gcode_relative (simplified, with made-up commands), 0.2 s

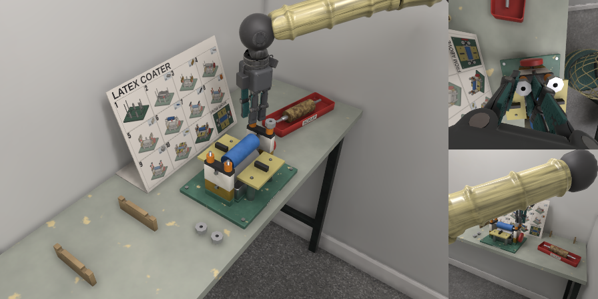R 695 -482 175, -1 0 -100, -78 62 0, 24. Base. Camera 432 397 792, 29 -72 -63, -93 -37 0

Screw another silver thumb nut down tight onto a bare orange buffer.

G91 G1 X0.0 Y0.0 Z0.0 A0.0 B0.0 C0.0 S0.3
